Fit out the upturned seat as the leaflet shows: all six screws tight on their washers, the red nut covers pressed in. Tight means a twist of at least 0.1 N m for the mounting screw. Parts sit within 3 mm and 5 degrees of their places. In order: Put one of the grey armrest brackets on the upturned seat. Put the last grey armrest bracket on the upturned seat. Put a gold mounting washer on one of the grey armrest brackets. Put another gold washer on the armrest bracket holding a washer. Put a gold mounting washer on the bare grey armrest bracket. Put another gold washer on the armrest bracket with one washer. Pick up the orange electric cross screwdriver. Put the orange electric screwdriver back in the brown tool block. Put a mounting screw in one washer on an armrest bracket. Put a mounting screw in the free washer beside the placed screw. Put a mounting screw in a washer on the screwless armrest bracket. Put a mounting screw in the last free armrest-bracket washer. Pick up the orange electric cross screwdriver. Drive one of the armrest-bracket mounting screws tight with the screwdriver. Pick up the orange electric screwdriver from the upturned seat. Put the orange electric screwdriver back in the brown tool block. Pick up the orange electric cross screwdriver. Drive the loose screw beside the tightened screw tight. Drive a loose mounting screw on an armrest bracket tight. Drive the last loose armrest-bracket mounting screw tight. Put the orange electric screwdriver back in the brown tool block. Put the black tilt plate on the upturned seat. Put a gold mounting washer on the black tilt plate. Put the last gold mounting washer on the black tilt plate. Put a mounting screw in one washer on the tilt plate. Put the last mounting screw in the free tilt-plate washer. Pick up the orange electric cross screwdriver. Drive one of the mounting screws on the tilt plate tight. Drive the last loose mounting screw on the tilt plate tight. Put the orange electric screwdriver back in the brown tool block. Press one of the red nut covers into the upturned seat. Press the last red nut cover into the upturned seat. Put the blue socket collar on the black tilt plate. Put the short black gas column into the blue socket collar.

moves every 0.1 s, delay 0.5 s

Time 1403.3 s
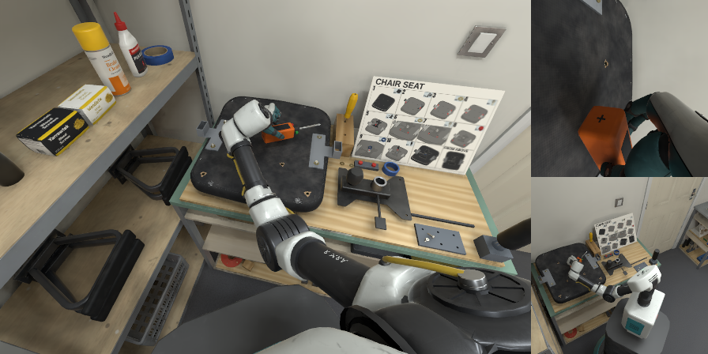C550 R512624404562575524465500594036t516520624i524571625m506570625r490542556l478542551e510610298 E480550

hold
hold
hold
hold
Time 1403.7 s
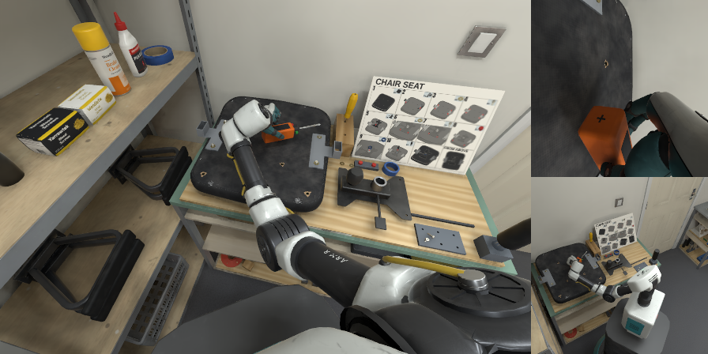C550 R512624404562575523465500594036t516520624i524571625m506570625r490543556l478542551e510610298 E480550

hold
Rt501534489
hold
hold
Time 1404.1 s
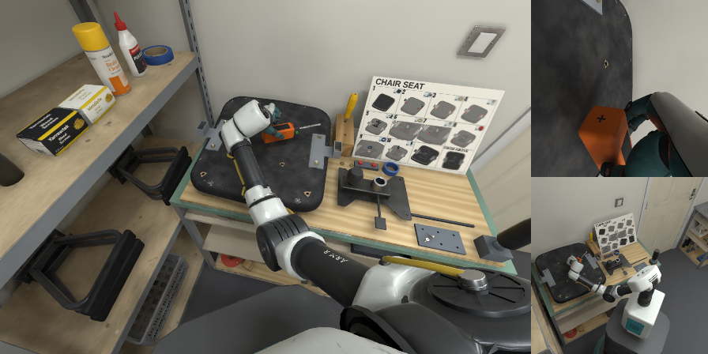C550 R512624404562575524465500594036t516520624i524571625m506570625r490543556l478542551e510610298 E480550

hold
hold
hold
hold
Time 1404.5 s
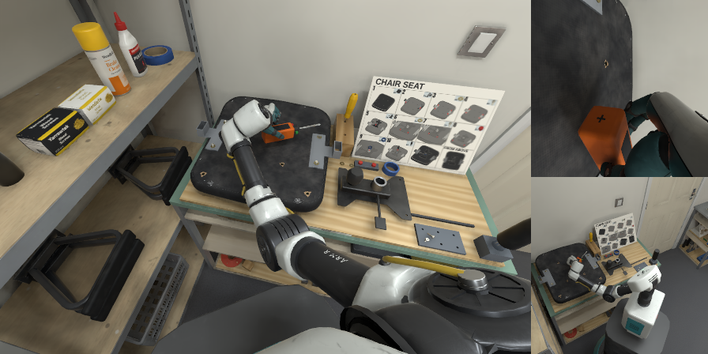C550 R512624404562575524465500594036t516520624i524571625m506570625r490543556l478542551e510610298 E480550

hold
hold
hold
hold
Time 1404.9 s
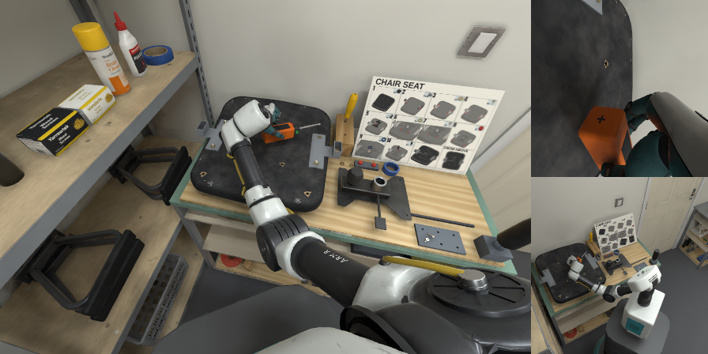C550 R512624404562575523465500594036t515520624i524571625m506570625r490543556l478542551e510610298 E480550

hold
hold
hold
hold
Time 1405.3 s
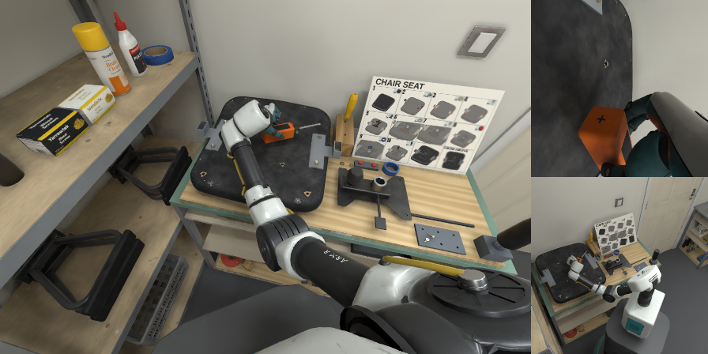C550 R512624404562575524465500594036t515520624i524571625m506570625r490543556l478542551e510610298 E480550

hold
hold
hold
hold
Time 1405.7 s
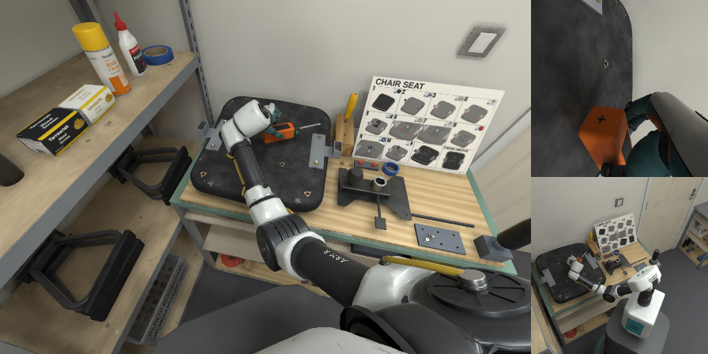C550 R512624404562575524465500594036t515520624i524571625m506570625r490543556l478542551e510610298 E480550

hold
hold
hold
hold
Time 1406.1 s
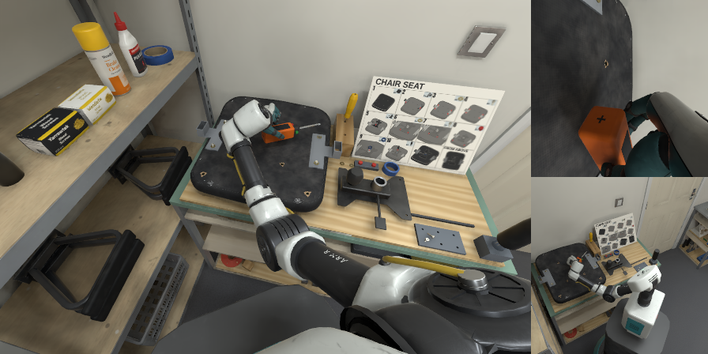C550 R512624404562575524465500594036t515520624i524571625m506570625r490543556l478542551e510610298 E480550

hold
hold
hold
hold
